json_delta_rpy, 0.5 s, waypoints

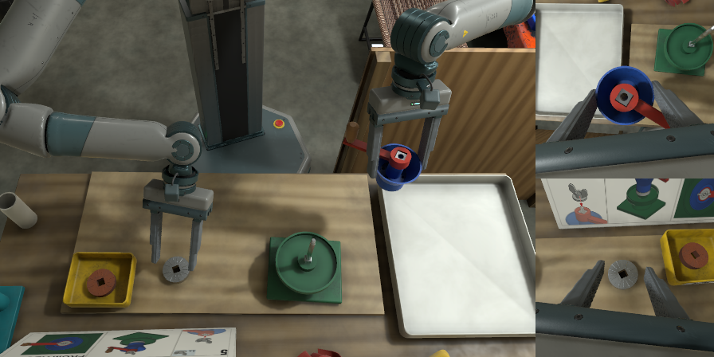R 606 -324 63, 53 -32 -78, -52 -85 0, 68. L 631 137 233, 35 -5 -93, -15 -99 0, 90. Base. Camera 953 -262 958, -45 19 -87, 34 94 2

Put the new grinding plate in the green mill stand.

{"right": {"position": {"x": 10.2, "y": -6.7, "z": -31.2}, "rotation": {"roll": 0.0, "pitch": 0.0, "yaw": -0.1}, "grip": 0.64}, "left": {"position": {"x": -0.7, "y": -0.1, "z": 2.3}, "rotation": {"roll": -0.1, "pitch": 0.0, "yaw": 0.0}, "grip": 0.62}, "base": {"forward": 0.0, "left": 0.1, "turn_left": 0.0}}
